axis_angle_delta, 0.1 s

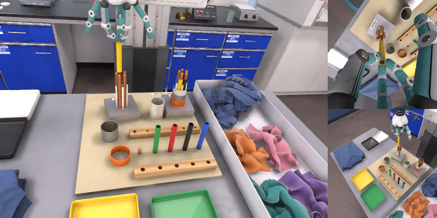R 387 -134 314, 0 1 -100, 98 -18 0, 10, tips 0 -14 146, 89 -29 145, 8 10 147, -8 10 146, -90 -29 145. Camera 995 -156 548, -74 23 -63, 21 97 11

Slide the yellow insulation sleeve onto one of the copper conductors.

position: 0.0 -0.1 -0.5; rotation: 0.80 -0.60 0.00 1.0; gripper: 0.0; thumb: 0.0 1.0 -0.5; index: 0.0 0.0 0.0; middle: -0.5 -0.9 -0.5; ring: 0.6 -0.7 -0.5; little: 0.0 0.0 0.0
